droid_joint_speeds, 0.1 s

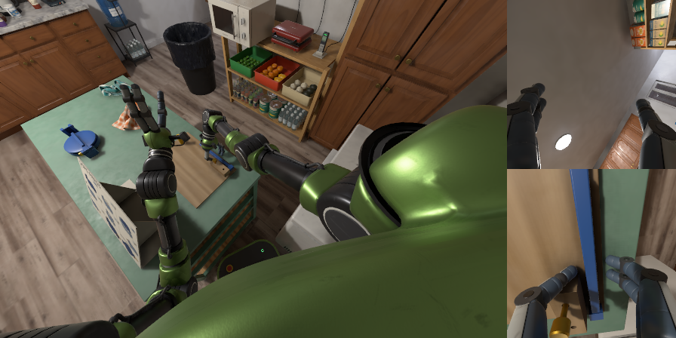R joints -9 50 29 34 -95 76, 664 -74 28, -9 -10 -99, 41 -91 6, 41, tips 0 -30 145, 12 29 146, -12 29 147. L joints -20 0 135 1 -35 -1, 555 49 535, 61 -23 76, 72 -26 -65, 126, tips 0 75 145, 12 -74 147, -12 -74 147. Torso joints 689. Base. Camera 94 -29 818, 45 -22 -87, -43 -90 0

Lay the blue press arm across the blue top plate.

[0.00, -0.01, 0.01, 0.00, -0.01, 0.00, 0.75, 0.000, 0.000, 0.000, 0.000, 0.000, 0.000, 0.000, 0.000, 0.000, 0.00, 0.00, 0.00, -0.01, 0.00, 0.00, 0.00, 0.000, 0.000, 0.000, 0.000, 0.000, 0.000, 0.000, 0.000, 0.000, 0.000, 0.000, 0.000, 0.00]
